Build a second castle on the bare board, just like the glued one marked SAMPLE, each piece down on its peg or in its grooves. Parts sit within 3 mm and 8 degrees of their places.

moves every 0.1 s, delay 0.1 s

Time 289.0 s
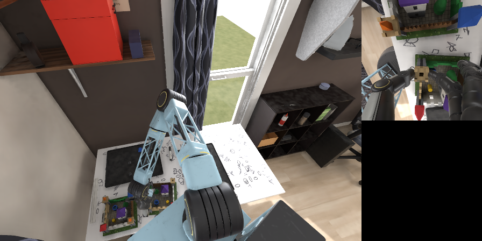C545 R451776338503600500494500600028t500472676i530595676m500524678r470595676e491627411

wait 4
R501500500
R501501500
R501502500
R500502500
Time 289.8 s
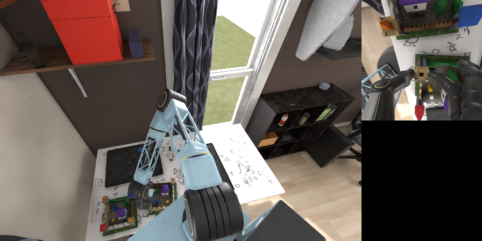C545 R451776338503600500494500600028t500472676i530595676m500524678r470595676e491627411

R500503499
R500504499
R500504500
hold
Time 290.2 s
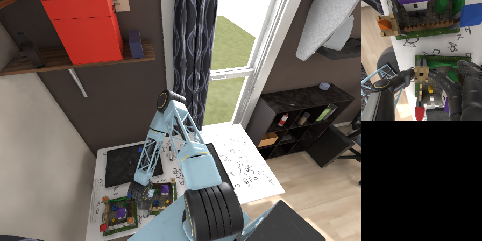C545 R451778338503600500494500600028t500472676i530595676m500524678r470595676e490629411

R501502500
hold
R500502500
hold
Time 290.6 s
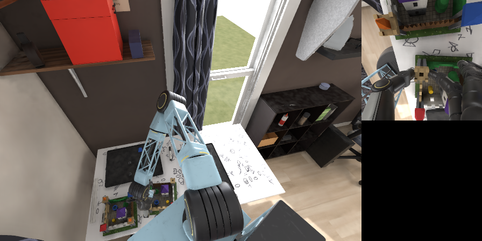C545 R451779338503600500494500600028t500472676i530595676m500524678r470595676e490630411

R500502500
hold
R500500500
hold
hold
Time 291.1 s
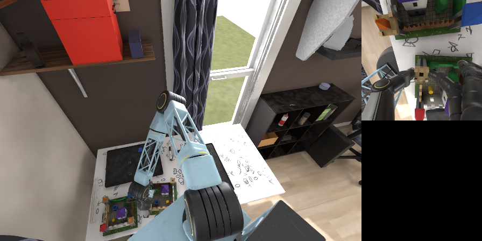C545 R451779338503600500494500600030t500472676i530595676m500525678r470595676e490629411

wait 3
Rt500511496m500483494
Rt500505499m500493498
Rt500499500m500500501
Rm500501500
Rt500499500
Rt500499500m500500499
Rt500498500m500502500
Rt500494500i500507497m500507500r500507497
Rt500492500i500517491m500509500r500517491
Rt500495500i500521487m500506500r500517490
